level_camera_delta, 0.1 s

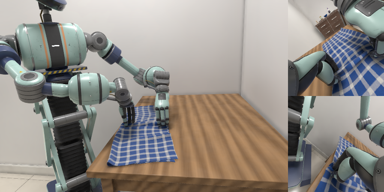R -108 352 876, 1 100 0, 9 0 100, 0, tips 16 33 124, 21 47 125, 4 47 125, -13 47 122. L 49 352 856, 0 100 3, 8 -3 100, 16, tips 15 -34 124, 21 -64 124, 4 -66 124, -12 -64 122. Camera 1117, -2 25 97, 100 8 0

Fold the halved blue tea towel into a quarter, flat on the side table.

R499504500500500501500t504538481i496478488m501488493r500500500 L500504499501500500503t500501500i500496501m500499501r500501500
